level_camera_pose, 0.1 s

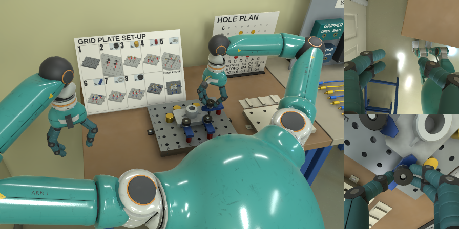R 171 693 891, 1 100 0, -84 1 55, 23, tips 0 -20 145, 12 20 146, -12 21 147. L -245 599 560, 0 100 0, 92 0 40, 54, tips 0 36 145, 12 -34 146, -12 -35 146. Base. Camera 787, 2 65 76, 100 -3 0
R543673473501600500416501555023t500500500i500500500m500500500 L439650390500600500592500540054t500500500i500500500m500500500 B500500500

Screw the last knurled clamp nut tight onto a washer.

R543673472500600499451501587008t500527487i500479492m500476490 Lt500501500m500499500
